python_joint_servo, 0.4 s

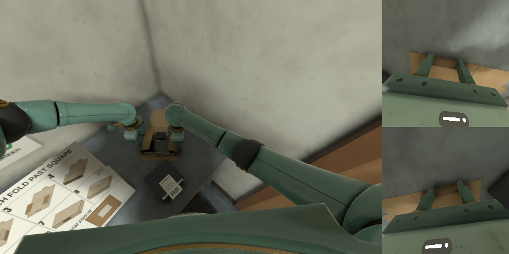R joints 46 -5 -55 58 66 -109 1, 469 15 832, 0 0 -100, -99 13 0, 56. L joints 82 29 -119 75 105 -63 -31, 497 211 833, 0 0 -100, 99 -13 0, 56. Torso joints 404. Base. Head -5 54. Camera 118 -6 1432, 59 -5 -81, -9 -100 0
right.servo_j([0.811, -0.095, -0.957, 1.021, 1.151, -1.910, 0.017])
right.gripper.move(0.056)
left.servo_j([1.435, 0.500, -2.074, 1.307, 1.828, -1.102, -0.538])
left.gripper.move(0.056)
torso.move(0.404)
base.move(0.000, 0.000, 0.000)
head.move(-0.091, 0.940)

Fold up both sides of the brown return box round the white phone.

right.servo_j([0.836, -0.133, -0.940, 1.032, 1.180, -1.981, 0.071])
left.servo_j([1.476, 0.490, -2.069, 1.366, 1.838, -1.141, -0.468])
